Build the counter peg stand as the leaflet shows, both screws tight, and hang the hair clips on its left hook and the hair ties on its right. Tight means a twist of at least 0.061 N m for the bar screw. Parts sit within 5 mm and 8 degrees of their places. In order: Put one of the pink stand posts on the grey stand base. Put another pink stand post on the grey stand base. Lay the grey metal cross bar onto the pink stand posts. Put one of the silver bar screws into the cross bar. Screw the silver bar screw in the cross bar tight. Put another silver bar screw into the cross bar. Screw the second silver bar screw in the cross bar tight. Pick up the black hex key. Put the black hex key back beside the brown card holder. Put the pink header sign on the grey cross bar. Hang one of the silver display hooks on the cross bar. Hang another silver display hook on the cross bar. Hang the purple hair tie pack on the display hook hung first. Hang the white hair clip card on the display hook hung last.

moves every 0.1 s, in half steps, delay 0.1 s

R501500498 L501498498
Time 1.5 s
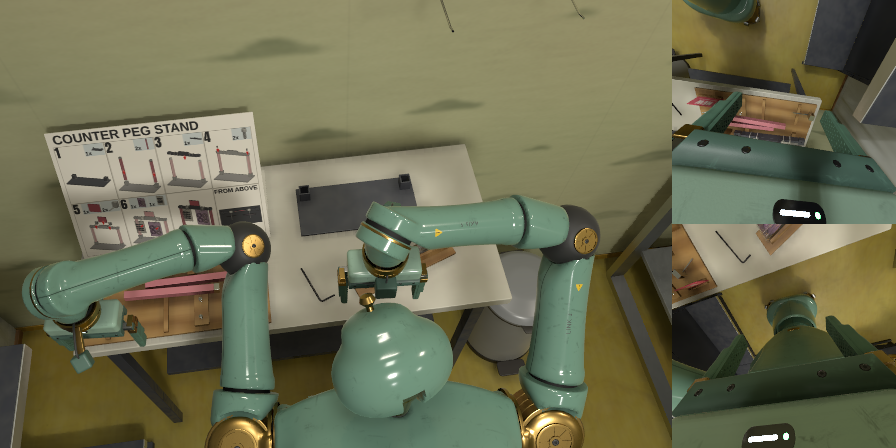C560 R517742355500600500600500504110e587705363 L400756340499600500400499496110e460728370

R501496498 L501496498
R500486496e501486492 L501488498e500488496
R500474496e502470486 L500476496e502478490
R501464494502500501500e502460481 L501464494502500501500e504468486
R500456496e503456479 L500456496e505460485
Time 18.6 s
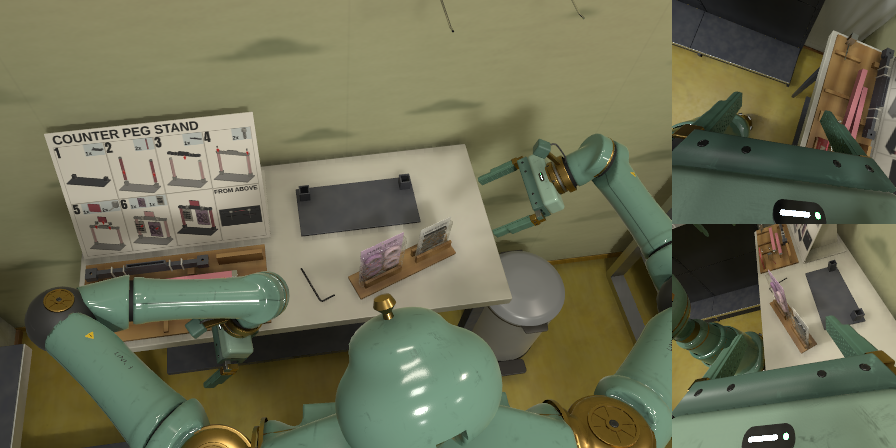C560 R573754406419557491490501599110e635721341 L439769340444582487477500597110e402704330

B504500499
B507500497
B510499496
B514499495
B517499494
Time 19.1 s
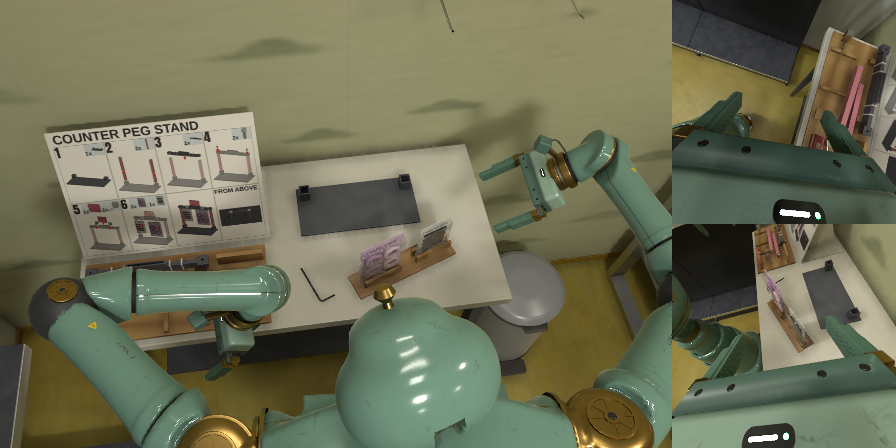C560 R574754409418557492491501600110e636721343 L439769344444582488478500598110e403704334

B519499493
B521499492
B523499492
B524498491
B526498491
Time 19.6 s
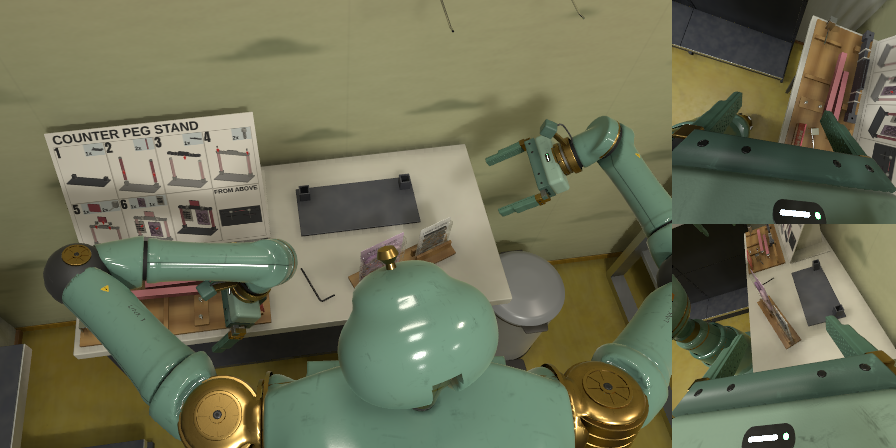C560 R578754419418557494493501600110e638721351 L442769357444582489481500598110e405704347

B527498490
B527498490
B527499490
B527499491
B526498491
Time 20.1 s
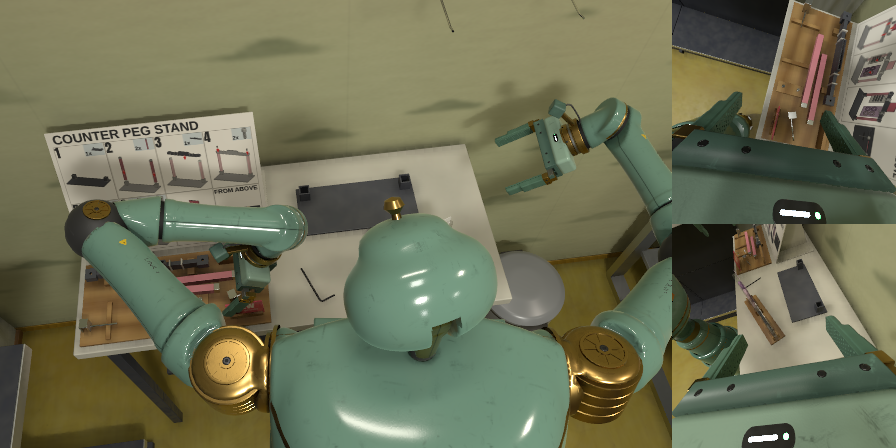C560 R584754432418557497497501600110e641721361 L445769375443582491485500599110e408704366

B524498491
B523499491
B521499492
B519499493
B516499495
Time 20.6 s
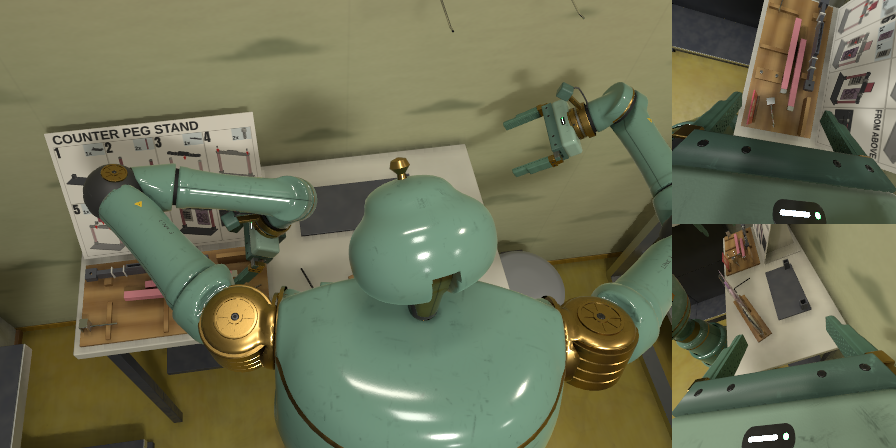C560 R589754442418557500500501600110e644721370 L449769390443582493488500599110e411704383

B513499496
B510499496
B507500497
B504500499
hold
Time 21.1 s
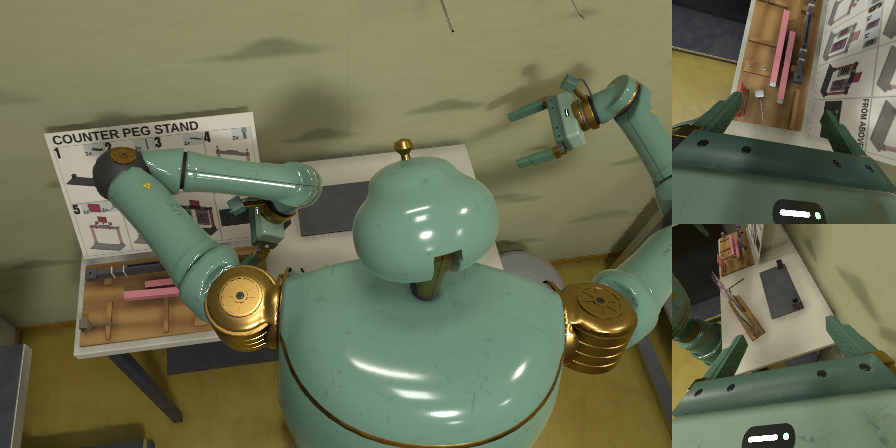C560 R592754447418557501502501600110e646721374 L451769397443582494489500599110e413704391

hold
hold
L496506499500500500480
L492516500500500500464
L488526498
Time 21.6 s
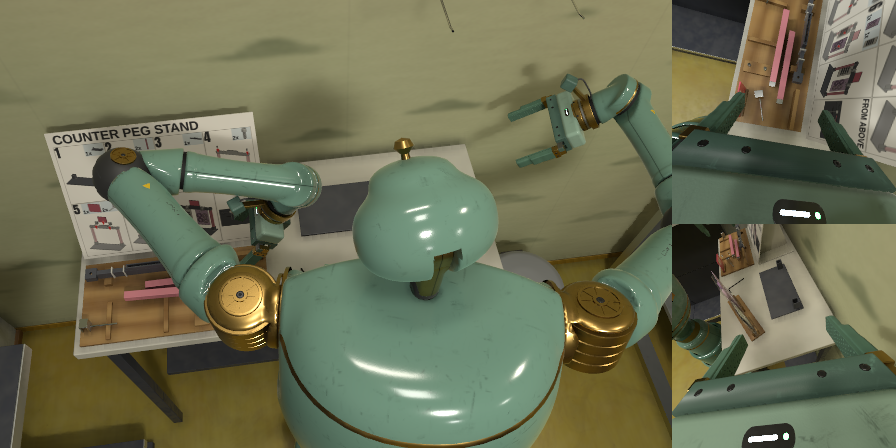C560 R592754447418557501502501600110e646721375 L450770397443582494489500599087e413704391

L486534498500500500484
L483542495
L481546494500500500483
L478548495
L478550497500500500484
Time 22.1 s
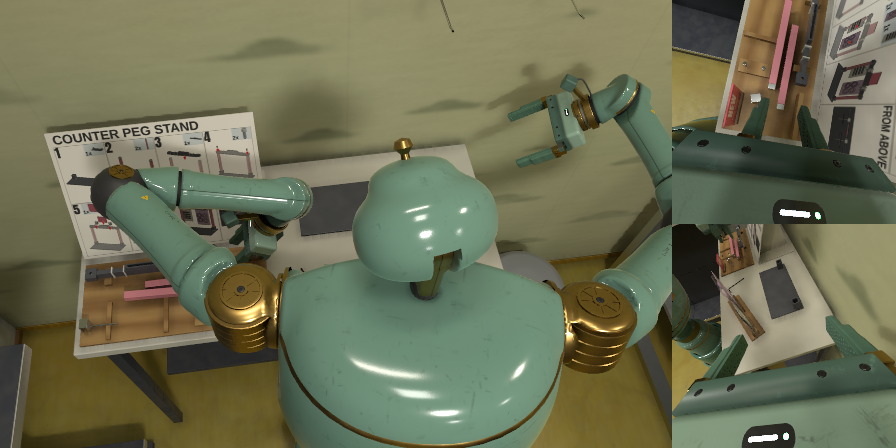C560 R592754447418557501502501600110e646721375 L446781396443582493489500599041e410712388

L478550497
L480548496
L482542496503500499500
L484536497
L488528498
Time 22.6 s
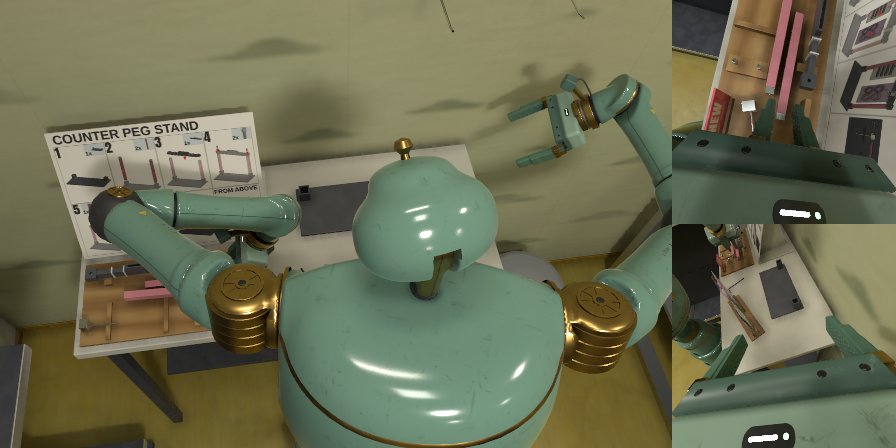C560 R592754447418557501502501600110e646721375 L440794395443582493489500599025e408721383

L492520500e495518488
L496510499
hold
hold
hold
hold
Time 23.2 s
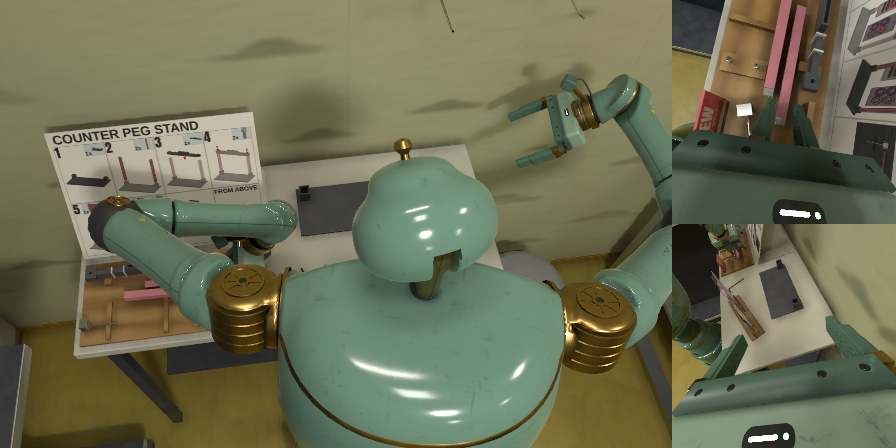C560 R592754447418557501502501600110e646721375 L439798395443582494489500599025e407724381

L500502500
L500504500
L500506500
L500508500
L500510500
L500512500
